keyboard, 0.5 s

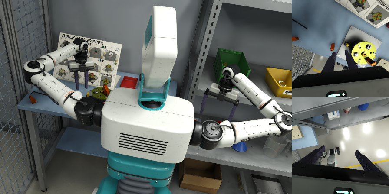R 448 787 997, 0 100 0, 88 0 -47, 128. L -265 845 1221, 0 100 0, 90 0 44, 38. Base. Camera 969, 7 58 81, 99 -12 0

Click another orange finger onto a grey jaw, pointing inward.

L> a38 f45 s2 e9
